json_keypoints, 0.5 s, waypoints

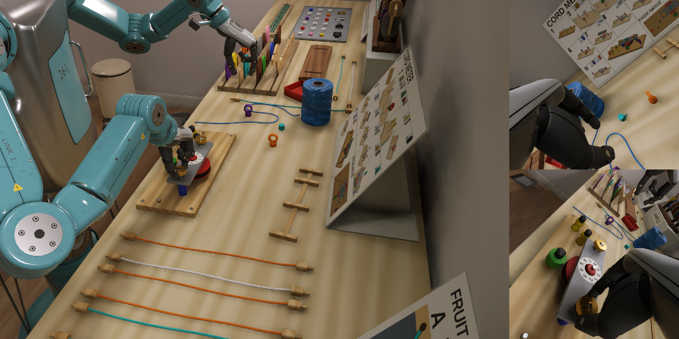R 344 -125 87, 0 0 -100, 58 82 0, 13, tips 14 26 125, 16 65 126, 6 44 69. L 536 180 175, 0 0 -100, -95 30 0, 17, tips 15 -25 124, 15 -69 126, 7 -44 74. Base. Camera 376 -909 643, 14 79 -59, 98 -18 -1
{"right": {"points": [343.8, -125.2, 207.5, 334.3, -138.9, 87.5, 353.5, -111.7, 87.5], "thumb": [13.7, 26.4, 124.8], "index": [15.6, 64.9, 125.7], "middle": [6.3, 44.5, 68.7]}, "left": {"points": [536.3, 180.8, 294.6, 518.8, 185.8, 174.6, 553.9, 174.8, 174.7], "thumb": [15.2, -24.5, 124.3], "index": [15.2, -68.9, 125.8], "middle": [6.5, -43.8, 73.9]}, "base": [0.0, 0.0, 0.000]}

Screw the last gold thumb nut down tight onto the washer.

{"right": {"points": [343.6, -125.0, 207.6, 333.9, -138.9, 87.6, 353.4, -111.4, 87.5], "thumb": [0.0, 27.1, 124.1], "index": [28.4, 64.2, 125.0], "middle": [6.3, 44.5, 68.0]}, "left": {"points": [536.3, 180.8, 294.6, 518.9, 185.7, 174.6, 553.6, 174.9, 174.6], "thumb": [15.5, -25.1, 124.3], "index": [15.1, -68.7, 125.7], "middle": [6.5, -43.9, 74.1]}}
